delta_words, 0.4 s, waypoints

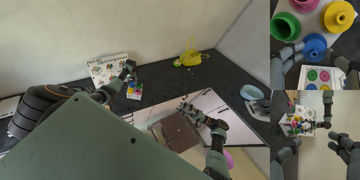R 312 586 236, -85 0 53, 0 -100 0, 52, tips 0 -35 146, 12 34 147, -12 34 147. L -33 715 545, 0 100 -1, -93 0 -37, 39, tips 0 28 145, 12 -28 146, -12 -30 146. Base. Head 32 57. Camera 837, 0 84 54, 100 0 0

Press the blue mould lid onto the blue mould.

R open 1t500500500i500500500m500500500 L right 1 down 4 close 15t500483495i500514497m500513497 B500500500
